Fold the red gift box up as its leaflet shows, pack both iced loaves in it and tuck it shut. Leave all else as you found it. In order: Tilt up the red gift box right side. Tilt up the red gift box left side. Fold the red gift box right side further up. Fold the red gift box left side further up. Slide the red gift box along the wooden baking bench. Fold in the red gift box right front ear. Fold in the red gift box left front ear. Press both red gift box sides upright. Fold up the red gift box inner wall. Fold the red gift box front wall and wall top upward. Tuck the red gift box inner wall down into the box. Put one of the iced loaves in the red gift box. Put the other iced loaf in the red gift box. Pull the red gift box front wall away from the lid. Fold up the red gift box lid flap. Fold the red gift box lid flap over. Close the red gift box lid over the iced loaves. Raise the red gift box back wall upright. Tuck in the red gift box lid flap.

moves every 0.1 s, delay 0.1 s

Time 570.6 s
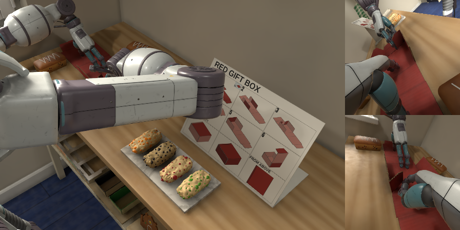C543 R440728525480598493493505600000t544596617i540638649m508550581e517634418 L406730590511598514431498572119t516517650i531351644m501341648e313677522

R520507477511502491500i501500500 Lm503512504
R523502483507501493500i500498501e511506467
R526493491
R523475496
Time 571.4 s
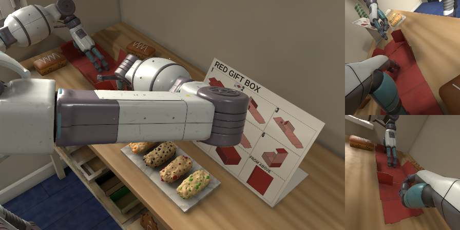C543 R455718515490599507495492600000t544596617i540636650m508550581e527632396 L407730589512598514430498572119t516518650i532352645m501344648e313677522

hold
hold
hold
R501488506499496499500e502482507 L498495502
R501476510499491498500e504467513 L499473502
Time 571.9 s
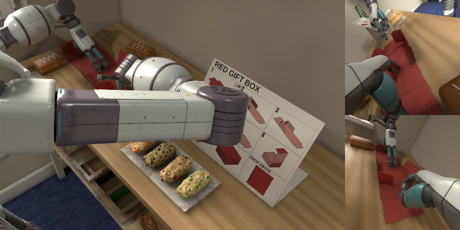C543 R455718515490599507495493600000t544596617i540636650m508550581e527632396 L407730589512598514430498572119t516518650i532352645m501344648e312677522

R499474518499486497500e500459523 L501454503500498501500m507493498
R496486520498484497500e494461532 L502451499499494502500m504489496
R495493522498482497500 L504464495498489503500m502491496
R496494522497482497500 L508478493498484503500
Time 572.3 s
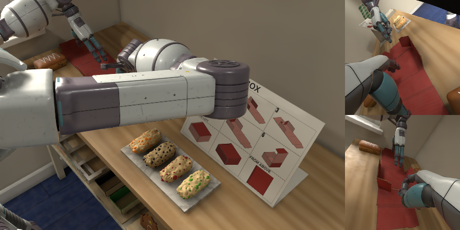C543 R455709521493600504477494597000t544596617i540636650m508550581e527618405 L407715590509599514428497569119t519515651i532354646m507344649e310673525

R496495523497482497500 L509489493497481503500m499500500
R496494524498482496500 L509492494497480503500
R495495524498482496500 L509495494497480503500
R495495521498483497500e487501524 L510496493498481502500
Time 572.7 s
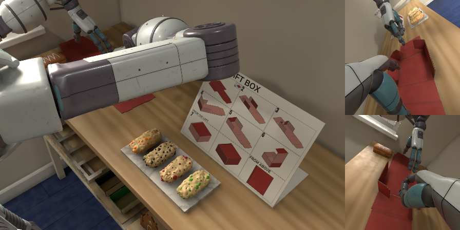C543 R453706530498600500453499588000t544596617i540636650m508550581e522605419 L410707587501599512413495548119t519515651i532354646m506342648e308673524

R497497513499489499500e492504514 L510497493498481502500
L510497493498481503500
L510496493498481503500
R500502499500500500500 L511496493498481503500
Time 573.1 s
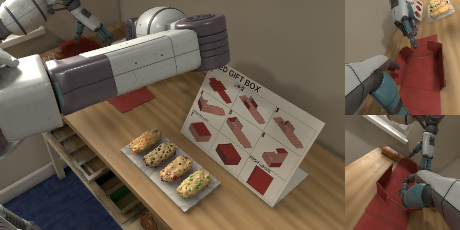C543 R452704536501600498439502579000t544596617i540636650m508550581e518605426 L414705585494599508403492522119t519515651i532354646m506342648e308675523

L511497493498481503500
R499502500 L510497494498481503500
L510497494498481502500
L510497494498480503500
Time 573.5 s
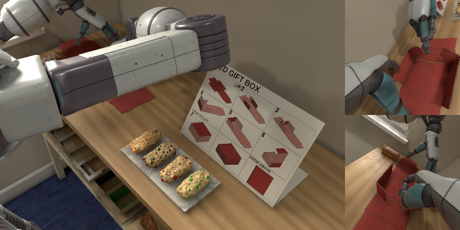C543 R452704536501600498439502579000t544596617i540636650m508550581e518605426 L418702582488599502401488494119t519515651i532354646m506342648e310676522

L510496493498480503500
L510496494498481503500
L510497494498481503500e514507497
L509497495498481503500
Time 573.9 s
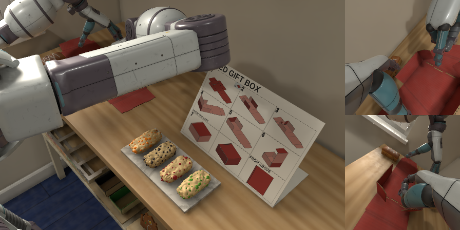C543 R452704536501600498439502579000t544596617i540636650m508550581e518605426 L422700579484599495407484467119t519515651i532354646m506342648e314678522

L509497494498481503500
L508496494498482503500
L506498496499489502500
hold
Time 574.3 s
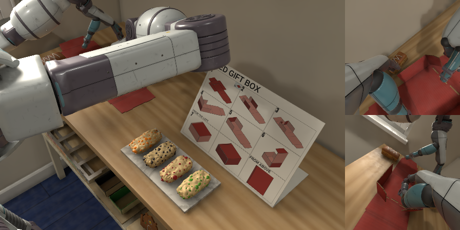C543 R452704536501600498439502579000t544596617i540636650m508550581e518605426 L426698576483598487421479443119t519515651i532354646m506342648e320680521

L500501500500500501500
hold
hold
hold
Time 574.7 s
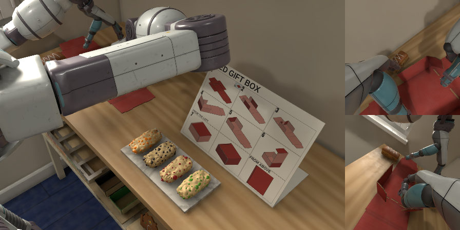C543 R452704536501600498439502579000t544596617i540636650m508550581e518605426 L426698576482597486423477441119t519515651i532354646m506342648e321680521

hold
R500500499 L500500500
R500500498
hold
R500501499 L500500500
hold
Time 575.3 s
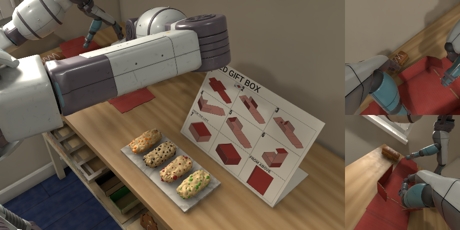C543 R452704536501600498439502579000t544596617i540636650m508550581e518605426 L426698576482597486423477441119t519515651i532354646m506342648e321680521

hold
Rt500499501
Rt500488514i496499501m500501501
Rt495462531i489497502m500502504
Rt487418537i487495503m501501507
Rt482413523i487494502m501503510
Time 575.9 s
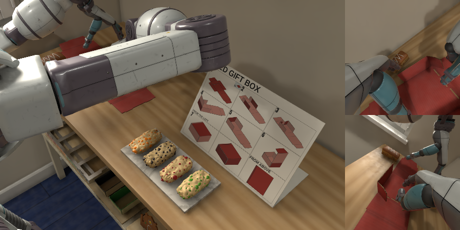C543 R452704536501600498439502579000t542574639i533635651m508551583e518605426 L426698576482597486423477441119t519515651i532354646m506342648e321680521

Rt484437507i492495501m500503509
Rt488463495i495498500
Rt494481495
Rt497489497i499500500
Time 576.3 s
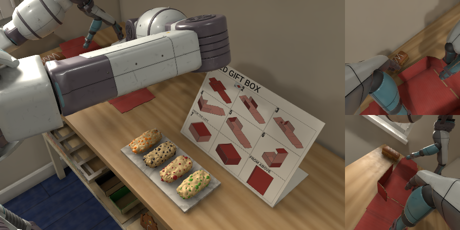C543 R452705536501600498439502579078t523494654i522630653m508554593e518605426 L426698576482597486423477441119t519515651i532354646m506342648e321680521

hold
Lt500503499i500498498m500500499
Lt500512495i499492494m500499496
Lt499520488i498489490m500498490
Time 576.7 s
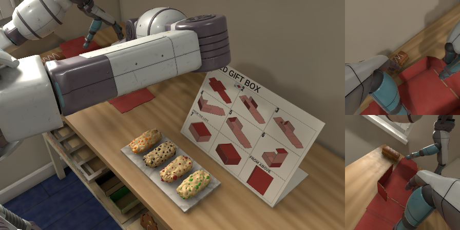C543 R452705536501600498439502579085t521486652i522629653m508554593e518605426 L426698576482597486423477441119t519516651i532353645m506342648e321680521

Lt503525482i498490488m500501489
Lt499518484i498492490m500499488
Lt502510490i499496494m500498492
Lt501503495m500497495
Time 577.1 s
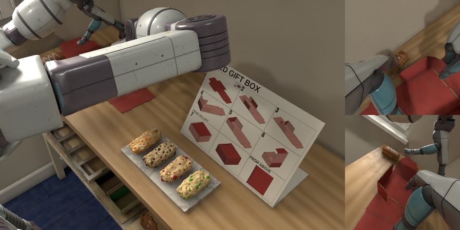C543 R452705536501600498439502579085t521486652i522629653m508554593e518605426 L426698576482597486423477441119t520543633i530341632m506342635e321680521

Lt501501498i500500499
hold
Li506498501m501505507
Li507495498
Li506495497m500505507
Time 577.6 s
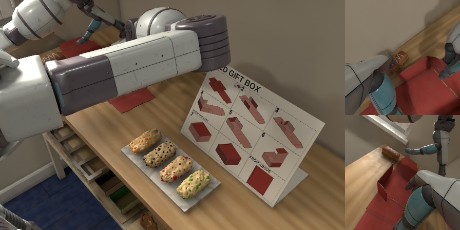C543 R452705536501600498439502579085t521486652i522629653m508554593e518605426 L426698576482597486423477441119t521544630i533339631m506342635e321680521

Li502493495m500502504
Lm500499503
Li500496498m500497502
Li500496498m500496500
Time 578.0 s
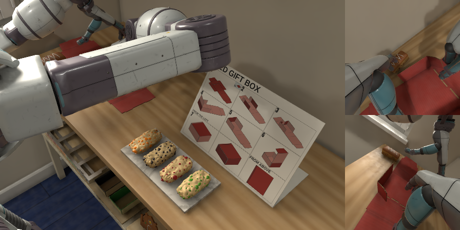C543 R452705536501600498439502579085t521486652i522629653m508554593e518605426 L426698576482597486423477441119t521544630i537331626m506343641e321680521

Li500496497m500495499
Li501496497m500494499
Li501495496m500495499
Lm500495499
Li500498498m500495499
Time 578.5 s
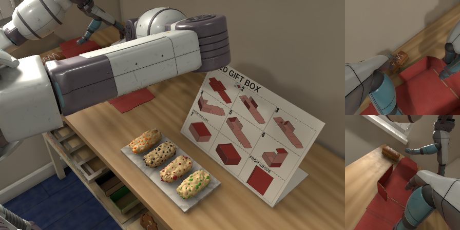C543 R452705536501600498439502579085t521486652i522629653m508554593e518605426 L426698576482597486423477441119t521544630i538324621m506336640e321680521

Lm500495498
Lm500495498
Lm500495498
Lm500495499
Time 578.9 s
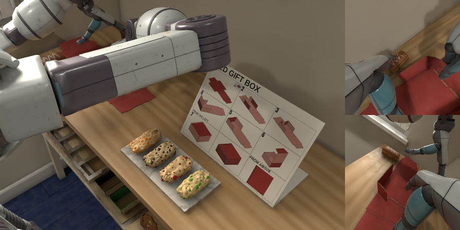C543 R452705536501600498439502579085t521486652i522629653m508554593e518605426 L426698576482597486423477441119t521544630i538323620m506329638e321680521

L500499500m500495498
Lm500495498
Lm500494497
Lm500494496
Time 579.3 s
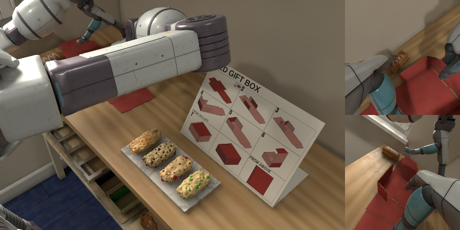C543 R452705536501600498439502579085t521486652i522629653m508554593e518605426 L426698576482597486423477441119t521544630i538323620m506322635e321680521

Lm500494496
Lm500494495
Lm500495495
Lm500496496
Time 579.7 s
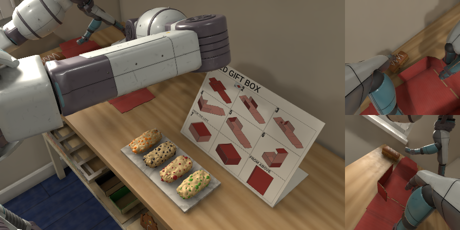C543 R452705536501600498439502579085t521486652i522629653m508554593e518605426 L426698576482597486423477441119t521544630i538323620m506314629e321680521

Lm500497497
hold
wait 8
Re502514495
Re504526491
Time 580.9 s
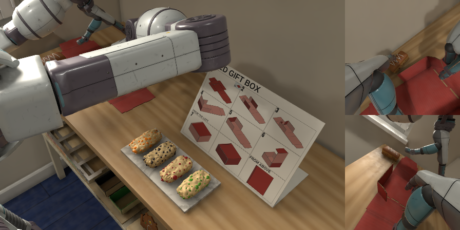C543 R452705536501600498439502579085t521486652i522629653m508554593e518605426 L426698576482597486423477441119t521544630i538323620m506310626e321680521

R500501499e504532489
Re502531489
Re501531490
Re499532491
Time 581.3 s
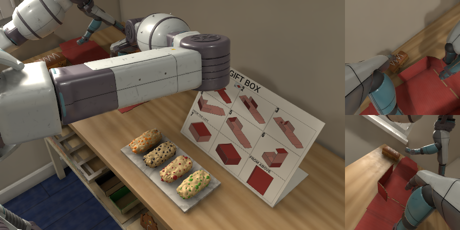C543 R452705536501600498439502579085t521486652i522629653m508554593e520617421 L426698576482597486423477441119t521544630i538323620m506310626e321680521

Re498533491
Re497531491
Re496525494
hold
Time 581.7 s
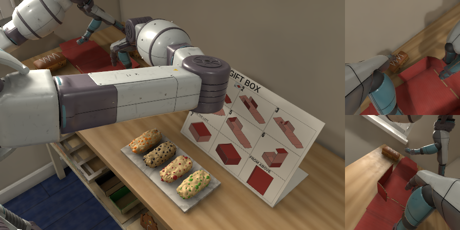C543 R452704536501600498439502579085t521486652i522629653m508554593e519630418 L426698576482597486423477441119t521544630i538323620m506310626e321680521

L500500500
hold
hold
hold
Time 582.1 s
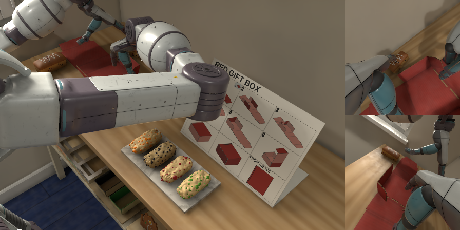C543 R452704536501600498439502579085t521486652i522629653m508554593e518633417 L426698576482597486423477441119t521544630i538323620m506310626e321680521

hold
hold
R491512511501500501500
R483525520502500501500 L500503500
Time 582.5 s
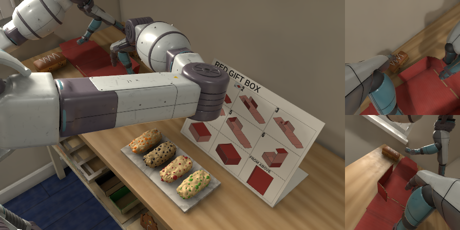C543 R452705536501600498439502579085t521486652i522629653m508554593e518633417 L426698576482597486423477441119t521544630i538323620m506310626e321680521

R485538516 L500515500499500500500
R495540507 L500527501499499501500
R500539501501500500500 L500530500
R501533499e494516499 L501527498
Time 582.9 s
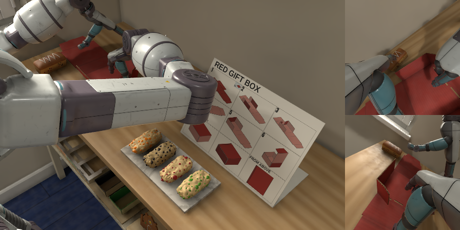C543 R447720541500600499439501579085t521486652i522629653m508554593e512642422 L426705576481597485423476440119t521544630i538323620m506310626e321682520

R501524499e495510500 L500525498
R500517500e496507500 L498524498
R500509501 L492515494
R500504500 L487506490
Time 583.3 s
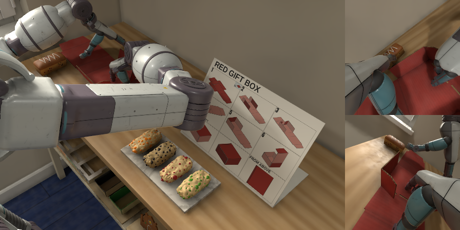C543 R448729541500600500439500579086t522485652i522629653m508554593e510647422 L426715575481597485423476440119t521544630i538323620m506310626e320685516

L484501488
L484503488500500499500
Rt500502501 L487508491503500495500
L492514494506500491500i500502502
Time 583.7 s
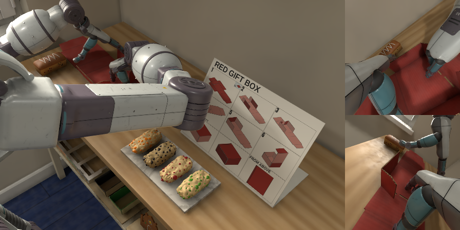C543 R448729541500600500439500579086t522485652i521629653m508554593e510647422 L420716570483598486423478440119t521544630i538321618m506310626e312686513

L495517497509500489500i500503503
L497516499509500489500
L499511500505500493500i500504504
Rt500502501 L500505500i500505506
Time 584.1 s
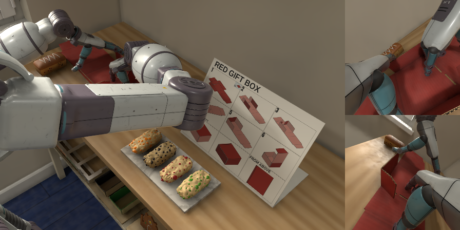C543 R448729541500600500439500579086t521486652i521629653m508554593e510647422 L418722570498600498421497438119t521545629i538322618m506310626e301691504

Li500506507
Ri501500500 Li499506507
Ri501499500 Li499507508
Ri501498501 L500506500501501500500
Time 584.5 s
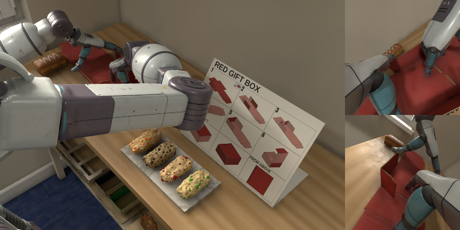C543 R448729541500600500439500579086t521486652i522630652m508554593e510647422 L418722570498600498421497438119t521545629i538323619m506310626e300691503

Ri500496501
Ri500495502
Ri500494502
Ri501493502
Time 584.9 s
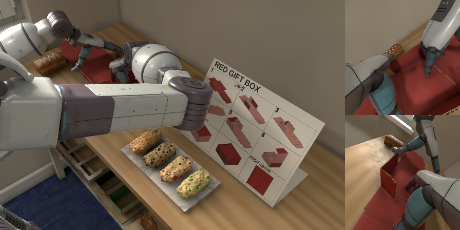C543 R448729541500600500439500579086t521485652i521629653m508554593e510647422 L418722570498600499421498439119t521545629i537323619m506310626e300691503

Rt501503501
Ri501493501
hold
Ri501493502
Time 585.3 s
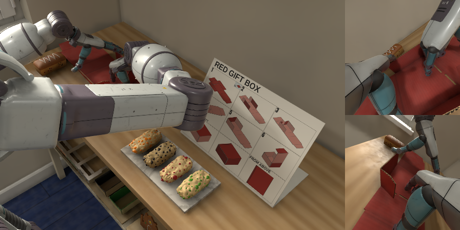C543 R447729541500600501439499579085t521485651i522627653m508554593e510647422 L418722570498600499421498439119t521545629i537323619m506310626e300691503

Rt501504501i501491502
R500504500i501490503
Ri500489503
Rt500504502i500489503
Ri501489502
Ri501489502
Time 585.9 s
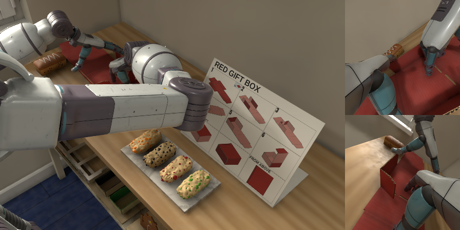C543 R447728541500600501439499579082t522486652i522623655m508554593e510647422 L418722570498600499421498439119t521545629i537323620m506310626e300691503

Rt500504501
hold
hold
hold
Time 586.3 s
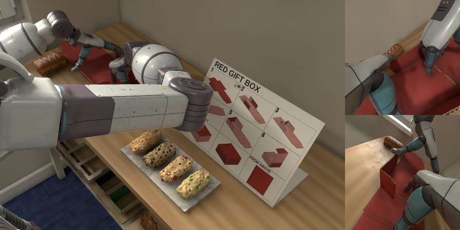C543 R447728541499600502439498579080t521487652i522621655m508554593e510647422 L418722570498600499421498439119t521545629i537323620m506310626e300691503

hold
Rt502502501
Rt501502501
hold
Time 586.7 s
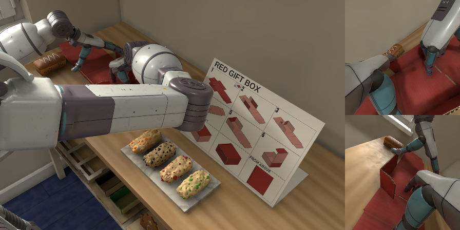C543 R447728541499600502439498579080t522487652i522620655m508554593e510647422 L418722570498600499421498439119t521545629i537323620m506310626e300691503

hold
hold
Rt500501500
hold
hold
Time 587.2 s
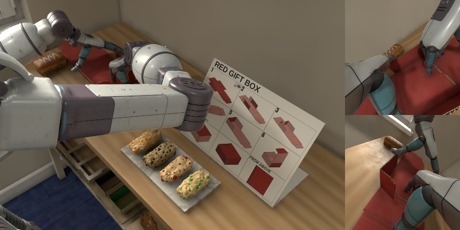C543 R447728542499600502439498579080t522487652i522620655m508554593e510647422 L418721570498600499421498439119t521545629i537323620m506310626e300691503

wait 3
L500506500
hold
hold
Rt500502500
hold
Rt500503500
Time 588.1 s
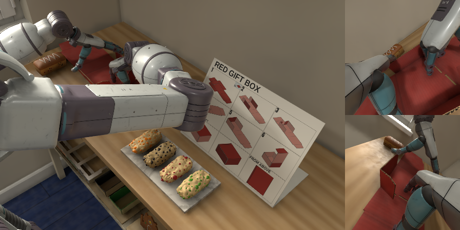C543 R447728542499600502439498579080t522487652i522620655m508554593e510647422 L419721570498600499421498439119t521545629i537323620m506310626e300691503

hold
Rt501503501
Rt501503501
Rt501504501
hold
Rt500503500
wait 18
L502506502500500499500t500499501i501500499
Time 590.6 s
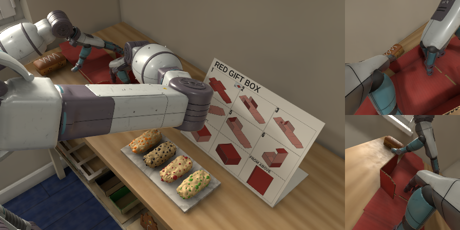C543 R447728541499600501439498579076t522490652i522620655m508554593e510647422 L419721570498600499421498439119t521545629i537323620m506310626e300691503

L504506504
L505505505501500499500t500499500i500499500
Rt501501500 L507505505t499500500i499499500m500499499
L508505505i499499499
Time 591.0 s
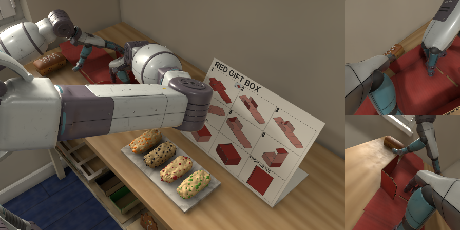C543 R447728541500600502439498579076t522490652i522619655m508554593e510647422 L420721571498600499421498438119t521545629i538322619m506310626e301691504

L508505506m500499498
Rt502501500 L507505506t501500500i499502501m500506505
L506506505i496508507m500521515
Rt502501500 L505506503t501499500i496511509m500526516
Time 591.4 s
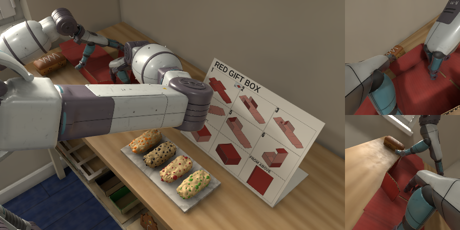C543 R447728541499600502439498579076t522490651i522619655m508554593e510647422 L422721572498600498421497439119t521545629i536323620m506313628e304691505

Rt502501500 L503506501501500498500i496512510
Rt502501500 Li498507505m500511505
Rt503501500 Li499502502m500507504
Lt502499501
